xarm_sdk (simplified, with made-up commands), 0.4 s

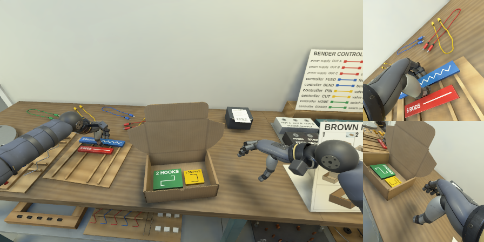R 480 -237 1007, 9 28 -96, 87 45 21, 80, tips 15 -1 124, 21 94 126, 4 94 125, -12 94 121, -28 94 107. L 701 359 909, 1 0 -100, -100 7 -1, 33, tips 15 -23 124, 21 -70 125, 4 -70 125, -13 -71 122, -28 -73 109. Base. Camera 137 -1 1456, 79 -1 -61, -1 -100 0
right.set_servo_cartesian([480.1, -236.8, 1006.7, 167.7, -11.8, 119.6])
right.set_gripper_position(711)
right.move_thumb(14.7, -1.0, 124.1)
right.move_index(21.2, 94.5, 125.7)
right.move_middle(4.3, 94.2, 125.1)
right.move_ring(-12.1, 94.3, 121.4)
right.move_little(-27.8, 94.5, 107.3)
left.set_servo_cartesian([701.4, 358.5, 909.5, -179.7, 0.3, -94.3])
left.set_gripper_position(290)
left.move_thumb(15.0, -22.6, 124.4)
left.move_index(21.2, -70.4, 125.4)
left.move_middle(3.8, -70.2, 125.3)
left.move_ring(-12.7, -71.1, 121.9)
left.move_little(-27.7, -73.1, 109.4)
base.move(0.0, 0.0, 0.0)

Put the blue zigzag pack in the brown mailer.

right.set_servo_cartesian([480.0, -236.8, 1006.7, 167.7, -11.8, 119.6])
right.set_gripper_position(712)
right.move_thumb(15.1, -1.3, 124.1)
right.move_index(21.3, 94.6, 125.6)
right.move_ring(-13.0, 94.2, 121.4)
right.move_little(-27.7, 95.5, 107.1)
left.set_servo_cartesian([698.9, 359.5, 909.7, -179.7, 0.3, -94.3])
left.set_gripper_position(122)
left.move_thumb(16.3, -36.6, 120.9)
left.move_index(21.2, -64.0, 123.7)
left.move_middle(3.7, -67.7, 123.7)
left.move_ring(-12.9, -64.5, 121.3)
left.move_little(-27.7, -67.4, 109.4)
